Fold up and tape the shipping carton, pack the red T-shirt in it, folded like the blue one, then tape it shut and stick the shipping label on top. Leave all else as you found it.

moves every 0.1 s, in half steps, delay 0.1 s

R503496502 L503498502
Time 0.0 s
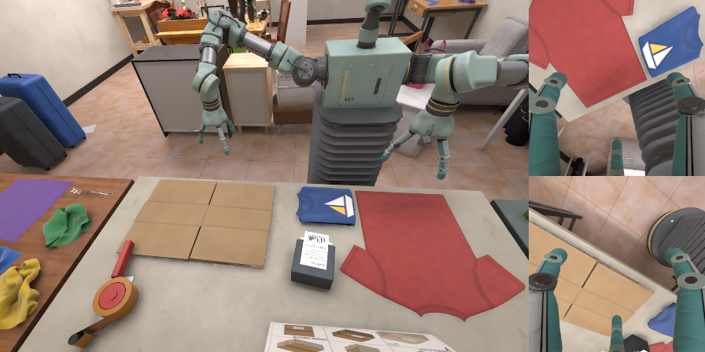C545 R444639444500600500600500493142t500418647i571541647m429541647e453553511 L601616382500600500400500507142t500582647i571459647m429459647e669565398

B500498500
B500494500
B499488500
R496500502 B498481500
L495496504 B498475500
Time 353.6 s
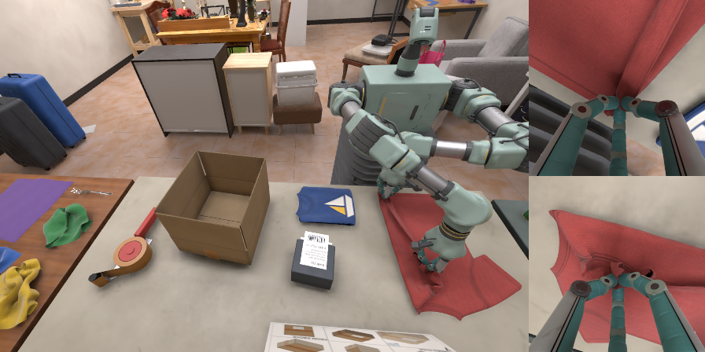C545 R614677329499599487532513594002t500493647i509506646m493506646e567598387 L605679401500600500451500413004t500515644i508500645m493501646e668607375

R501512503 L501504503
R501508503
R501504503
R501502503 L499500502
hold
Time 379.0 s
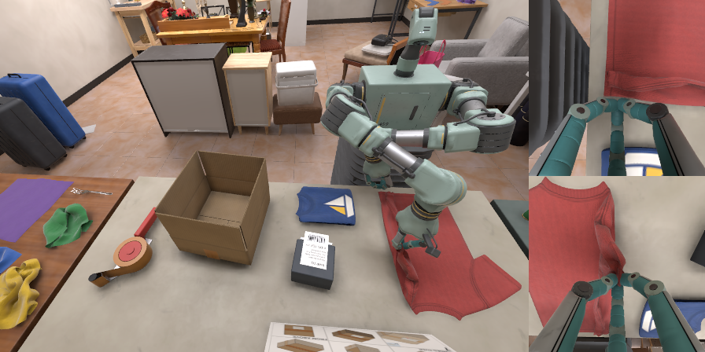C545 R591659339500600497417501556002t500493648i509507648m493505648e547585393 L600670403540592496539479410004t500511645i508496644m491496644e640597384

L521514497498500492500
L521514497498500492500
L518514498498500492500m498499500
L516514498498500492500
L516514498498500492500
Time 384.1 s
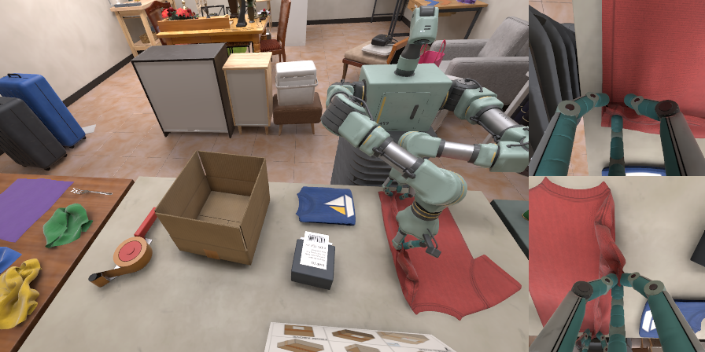C545 R591659339500600497417501556002t500493648i509507648m493505648e547584393 L616679402509600499544496410026t500520647i518490647m480489647e674611374

Lt500495500i494503500m505502500
Lt500494500i494503500m505502500
Lt500494500i494503499m505503500
Lt500494500i494503499m505503500
Lt500494500i495503500m505503500
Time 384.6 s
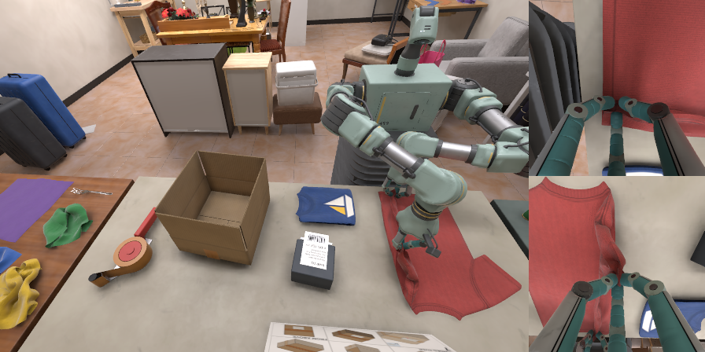C545 R591659339500600497417501556002t500493648i509507648m493505648e547584393 L615680402508600499544496410007t500510647i509495647m488493647e672611374

Lt500494500i495503500m505503500
Lt500494499i495503499m505503499
Lt500493499i494503499m506504499
Li493504499
Lt500486492i484509489m517511489
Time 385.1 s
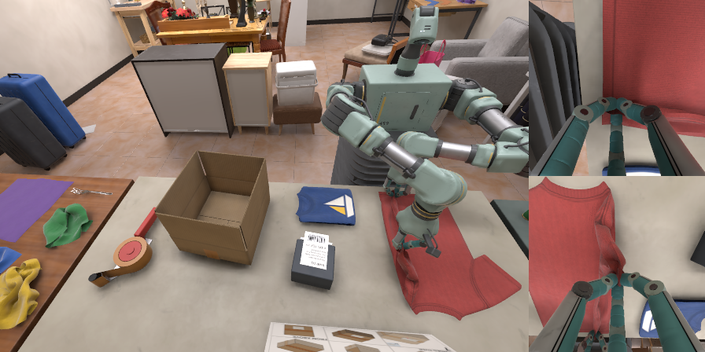C545 R591659339500600497417501556002t500493648i509507648m493505648e547584393 L615680402508600499544496410001t500506649i506497649m489493649e672611374

Lt500475484i471516476m530518477
L499496502t500468477i464521465m538523466
L499490502i465520466
L494482501m537522467
L489472502
L482466502
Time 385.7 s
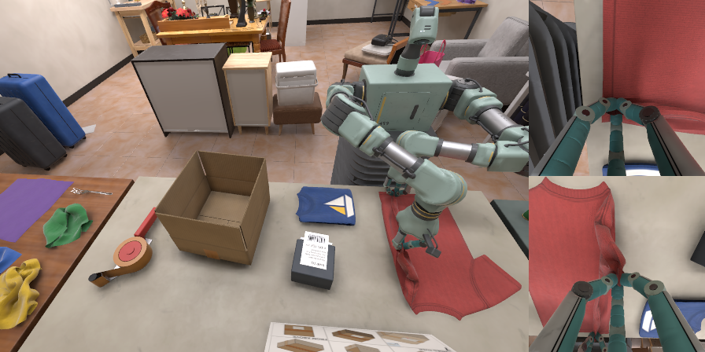C545 R591659339500600497417501556002t500493648i509507648m493505648e547584393 L614678402509600499544496410000t500505648i505497648m490493648e672611374

L476464503
L471466507
L466470508
L463472509
L458476508
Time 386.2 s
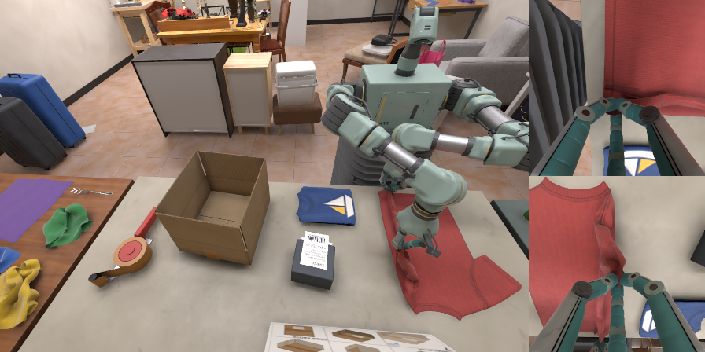C545 R591659339500600497417501556002t500493648i509507648m493505648e547584393 L607671403509600499544496410000t500505648i505497648m490493648e665605375

L456480508
L453484509
L458488508
L469492506
L482494505
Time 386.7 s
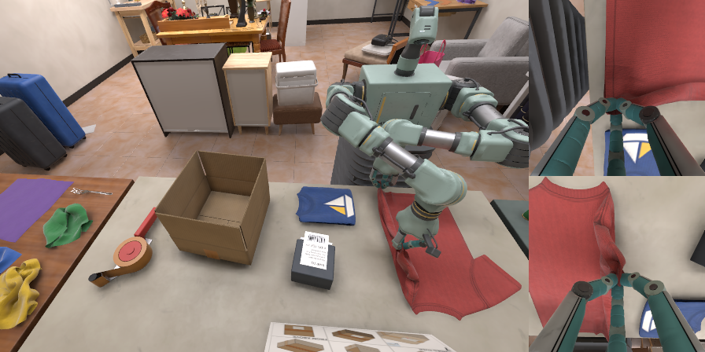C545 R591659339500600497417501556002t500493648i509507648m493505648e547584393 L599668404509600499544496410000t500505648i505497648m490493648e658604377

hold
hold
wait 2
R501498503 L499500502
R496498502 L496502502
R492500502 L493504503
